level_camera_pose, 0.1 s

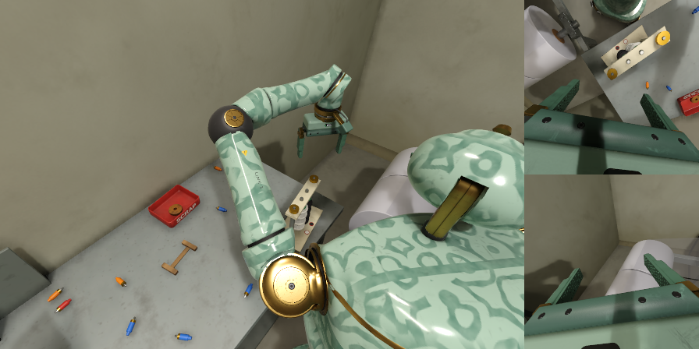R 583 586 701, 10 34 93, 99 -2 -10, 110. L 175 503 628, 1 100 -1, -99 1 -17, 110. Base. Camera 1594, 0 69 72, 100 -1 0
R646647425510534593599498490110 L544626407501600499401501483110 B500500500

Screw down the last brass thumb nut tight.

done
